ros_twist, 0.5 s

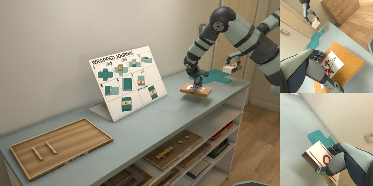R 451 -190 977, 0 0 -100, 100 0 0, 44, tips 13 10 104, 17 71 105, 3 62 105, -10 66 102. L 462 165 924, 0 0 -100, -26 96 0, 81, tips 12 20 99, 18 -94 101, 3 -93 104, -11 -92 102. Base. Camera -171 1151 1397, 68 -61 -40, -67 -74 0

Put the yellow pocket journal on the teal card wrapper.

right_twist: {linear: {x: 0.000, y: -0.001, z: 0.000}, angular: {x: 0.00, y: 0.00, z: 0.00}}
right_gripper: {position: 0.030}
right_thumb: {thumb_x: 0.000, thumb_y: 0.000, thumb_z: 0.000}
right_index: {index_x: 0.000, index_y: 0.000, index_z: 0.000}
right_middle: {middle_x: 0.000, middle_y: 0.000, middle_z: 0.000}
right_ring: {ring_x: 0.000, ring_y: 0.000, ring_z: 0.000}
left_twist: {linear: {x: 0.000, y: -0.001, z: 0.000}, angular: {x: 0.00, y: 0.00, z: 0.00}}
left_gripper: {position: 0.081}
left_thumb: {thumb_x: 0.000, thumb_y: 0.000, thumb_z: 0.000}
left_index: {index_x: 0.000, index_y: 0.000, index_z: 0.000}
left_middle: {middle_x: 0.000, middle_y: 0.000, middle_z: 0.000}
left_ring: {ring_x: 0.000, ring_y: 0.000, ring_z: 0.000}
cmd_vel: {linear: {x: 0.003, y: -0.239}, angular: {z: -0.001}}
